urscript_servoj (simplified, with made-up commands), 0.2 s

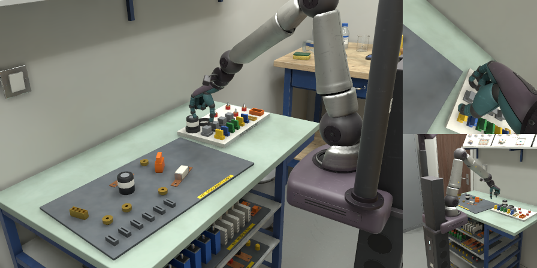R joints 6 16 1 110 10 17 -14, 552 -15 117, 0 0 -100, 100 1 0, 38, tips 15 10 124, 15 83 125, 6 43 74, -10 40 66, -22 39 60. Torso joints 657. Base. Camera -256 1037 654, 56 -72 -41, -80 -60 -4
servoj([0.1028, 0.2751, 0.0214, 1.9213, 0.1685, 0.3053, -0.2374])
rq_move(154)
set_thumb([0.015, 0.010, 0.124])
set_index([0.015, 0.083, 0.125])
set_middle([0.006, 0.043, 0.074])
set_ring([-0.010, 0.040, 0.066])
set_little([-0.022, 0.039, 0.060])
set_torso([0.657])
set_base([0.000, 0.000, 0.0000])

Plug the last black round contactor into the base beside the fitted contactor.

servoj([-0.2295, 0.2916, -0.1540, 1.9023, -0.0228, 0.3063, 0.1077])
rq_move(155)
set_little([-0.021, 0.039, 0.059])
